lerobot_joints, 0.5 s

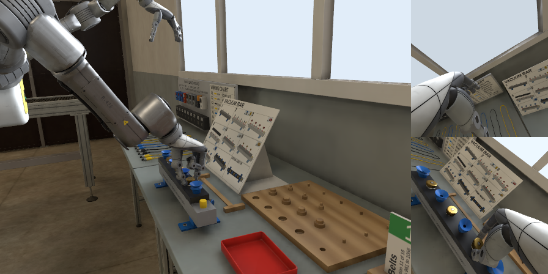R joints 30 105 -77 118 17 -13 78, 475 -525 92, 0 -1 -100, 99 14 0, 12, tips 15 30 134, 16 69 135, 8 47 69, -11 45 61. L joints 111 37 -67 70 -102 89 -124, 674 -30 506, 0 0 -100, -100 0 0, 104, tips 9 10 133, 25 -112 135, 6 -113 135, -11 -113 131. Torso joints 759. Camera 85 -1242 415, 51 82 -24, 84 -54 -5
{"right_j1.pos": 30.1, "right_j2.pos": 105.2, "right_j3.pos": -77.4, "right_j4.pos": 118.2, "right_j5.pos": 16.8, "right_j6.pos": -12.9, "right_j7.pos": 78.3, "right_grip.pos": 11, "right_thumb_x.pos": 15.3, "right_thumb_y.pos": 30.4, "right_thumb_z.pos": 133.8, "right_index_x.pos": 16.3, "right_index_y.pos": 68.9, "right_index_z.pos": 135.2, "right_middle_x.pos": 7.5, "right_middle_y.pos": 47.4, "right_middle_z.pos": 68.8, "right_ring_x.pos": -10.6, "right_ring_y.pos": 45.2, "right_ring_z.pos": 60.9, "left_j1.pos": 111.1, "left_j2.pos": 36.7, "left_j3.pos": -67.4, "left_j4.pos": 69.6, "left_j5.pos": -101.7, "left_j6.pos": 89.5, "left_j7.pos": -123.6, "left_grip.pos": 100, "left_thumb_x.pos": 8.8, "left_thumb_y.pos": 9.9, "left_thumb_z.pos": 133.1, "left_index_x.pos": 24.9, "left_index_y.pos": -112.5, "left_index_z.pos": 134.8, "left_middle_x.pos": 6.5, "left_middle_y.pos": -112.6, "left_middle_z.pos": 135.3, "left_ring_x.pos": -11.4, "left_ring_y.pos": -113.2, "left_ring_z.pos": 131.3, "t1.pos": 758.7}

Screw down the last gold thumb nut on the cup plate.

{"right_j1.pos": 29.1, "right_j2.pos": 98.6, "right_j3.pos": -70.1, "right_j4.pos": 128.8, "right_j5.pos": 24.0, "right_j6.pos": -58.8, "right_j7.pos": 112.4, "right_grip.pos": 0, "right_thumb_x.pos": 16.1, "right_thumb_y.pos": 40.8, "right_thumb_z.pos": 131.3, "right_index_x.pos": 18.3, "right_index_y.pos": 58.6, "right_index_z.pos": 132.2, "right_middle_x.pos": 6.5, "right_middle_y.pos": 48.2, "right_middle_z.pos": 67.6, "right_ring_x.pos": -11.6, "right_ring_y.pos": 47.2, "right_ring_z.pos": 59.9, "left_j1.pos": 111.1, "left_j2.pos": 36.7, "left_j3.pos": -67.4, "left_j4.pos": 69.5, "left_j5.pos": -101.7, "left_j6.pos": 89.4, "left_j7.pos": -123.6, "left_grip.pos": 100, "left_thumb_x.pos": 8.8, "left_thumb_y.pos": 9.9, "left_thumb_z.pos": 133.1, "left_index_x.pos": 24.9, "left_index_y.pos": -112.5, "left_index_z.pos": 134.8, "left_middle_x.pos": 6.5, "left_middle_y.pos": -112.6, "left_middle_z.pos": 135.3, "left_ring_x.pos": -11.4, "left_ring_y.pos": -113.2, "left_ring_z.pos": 131.3, "t1.pos": 758.7}
